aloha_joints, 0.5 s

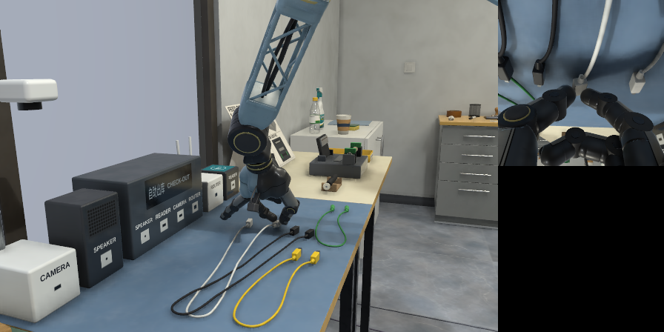R joints -8 56 -34 102 -10 31 13, 649 -338 37, -17 -52 -84, 95 -31 0, 5, tips 0 -19 179, 30 126 156, 0 9 178, -30 -25 119. Torso joints 505. Camera 603 678 382, 11 -97 -21, -99 -11 -1
[-0.143, 0.978, -0.599, 1.780, -0.174, 0.536, 0.232, 0.03, 0.000, -0.019, 0.179, 0.030, 0.126, 0.156, 0.000, 0.009, 0.178, -0.030, -0.025, 0.119, 0.505]

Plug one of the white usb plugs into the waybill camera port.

[-0.145, 0.968, -0.601, 1.782, -0.176, 0.543, 0.229, 0.00, 0.000, -0.013, 0.178, 0.030, 0.126, 0.156, 0.000, 0.003, 0.175, -0.030, -0.025, 0.119, 0.505]
